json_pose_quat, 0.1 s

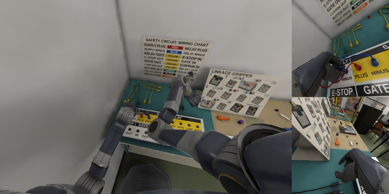R 474 -422 104, 23 -25 -94, -74 -67 0, 12, tips 15 27 124, 15 66 126, 6 43 74, -10 40 66, -22 39 60. L 476 0 75, 7 -2 -100, -99 13 -7, 0, tips 14 -40 124, 25 -58 127, 6 -48 123, -11 -43 55, -22 -42 51. Base. Head -11 52. Camera 107 -15 707, 61 -12 -78, -19 -98 0
{"right": {"position": [0.474, -0.422, 0.104], "rotation": [0.069, 0.900, -0.400, 0.157], "gripper": 0.012, "thumb": [0.015, 0.027, 0.124], "index": [0.015, 0.066, 0.126], "middle": [0.006, 0.043, 0.074], "ring": [-0.010, 0.040, 0.066], "little": [-0.022, 0.039, 0.060]}, "left": {"position": [0.476, 0.000, 0.075], "rotation": [0.018, -0.660, 0.750, -0.031], "gripper": 0.000, "thumb": [0.014, -0.040, 0.124], "index": [0.025, -0.058, 0.127], "middle": [0.006, -0.048, 0.123], "ring": [-0.011, -0.043, 0.055], "little": [-0.022, -0.042, 0.051]}, "base": [0.000, 0.000, 0.000], "head": [-0.192, 0.899]}

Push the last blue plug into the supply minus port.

{"right": {"position": [0.475, -0.422, 0.104], "gripper": 0.013, "thumb": [0.015, 0.028, 0.125], "index": [0.015, 0.067, 0.125], "middle": [0.006, 0.044, 0.074]}, "left": {"position": [0.476, 0.001, 0.075], "rotation": [0.019, -0.660, 0.750, -0.028], "thumb": [0.016, -0.044, 0.122], "index": [0.023, -0.053, 0.125], "middle": [0.006, -0.052, 0.124], "ring": [-0.011, -0.042, 0.059], "little": [-0.022, -0.041, 0.053]}, "head": [-0.190, 0.898]}
